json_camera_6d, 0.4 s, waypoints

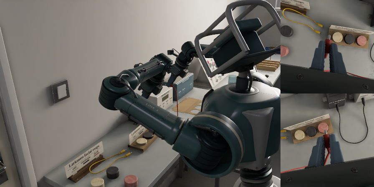R 146 -48 1346, -37 72 59, 57 -33 75, 11. L 11 32 1165, -37 72 59, 57 -33 75, 11. Base. Camera 1604, -4 -93 -37
{"right": {"position": [0.146, -0.048, 1.346], "rotation": [-0.731, -0.617, 0.291, 0.574, -0.326, 0.751], "gripper": 0.011}, "left": {"position": [0.011, 0.032, 1.165], "rotation": [-0.734, -0.615, 0.286, 0.571, -0.332, 0.751], "gripper": 0.011}, "base": [0.000, 0.000, 0.000]}

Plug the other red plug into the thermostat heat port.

{"right": {"position": [0.147, -0.048, 1.347], "rotation": [-0.731, -0.617, 0.291, 0.574, -0.325, 0.751], "gripper": 0.000}, "left": {"position": [0.011, 0.032, 1.166], "rotation": [-0.734, -0.615, 0.287, 0.571, -0.331, 0.751], "gripper": 0.000}, "base": [0.000, -0.020, 0.000]}
